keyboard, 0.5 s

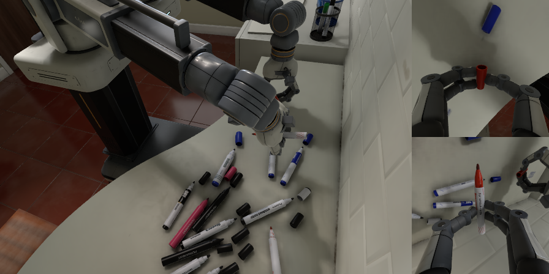R 135 433 372, 40 82 41, 18 -51 84, 9, tips 0 -13 144, 12 13 146, -12 13 146. L 167 507 572, -1 100 -6, -100 -2 -6, 9, tips 0 14 128, 12 -12 130, -12 -11 130. Camera 536, -7 75 66, 100 10 0

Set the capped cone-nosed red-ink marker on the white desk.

R> d38 w97 x9 L> a48 r18 w19 k14 q29 j8 x9
